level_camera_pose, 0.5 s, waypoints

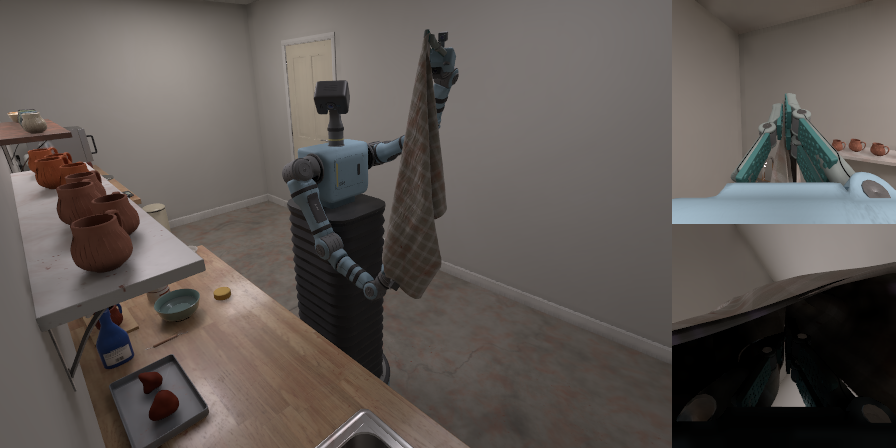R 242 499 981, 60 -78 -20, 79 62 -6, 2. L 244 -70 1032, -44 -38 -81, -88 0 48, 2. Camera 1678, -2 39 92, 100 4 0
R561625495560422480579562494002 L561483508456462419412500548002

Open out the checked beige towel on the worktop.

R553618483563426477568538562000 L561482508456463418412499548000
